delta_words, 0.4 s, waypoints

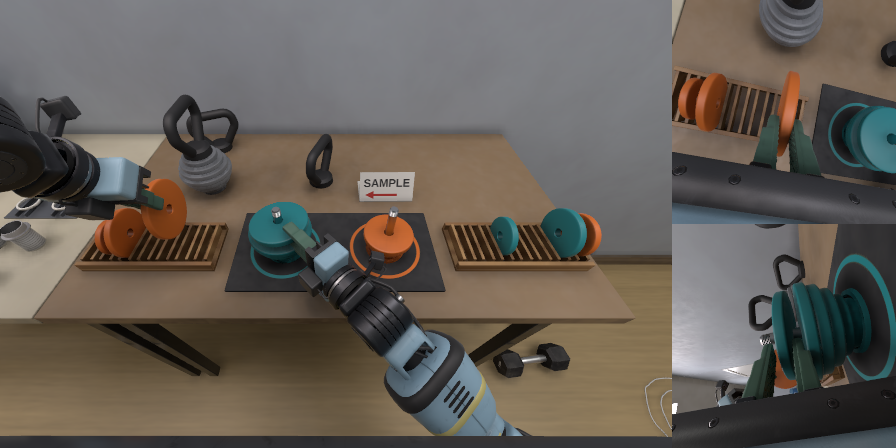R -78 377 292, -67 0 74, 1 100 1, 20. L -305 310 305, 4 87 49, 100 -4 0, 13. Base. Head 0 50. Camera 1252, 0 77 64, 100 0 0

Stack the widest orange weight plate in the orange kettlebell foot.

R right 27 up 7 near 26 tipaway 0 close 1 L right 25 up 45 near 4 tipaway 4 ccw 4 tipright 21 close 13 B500500500
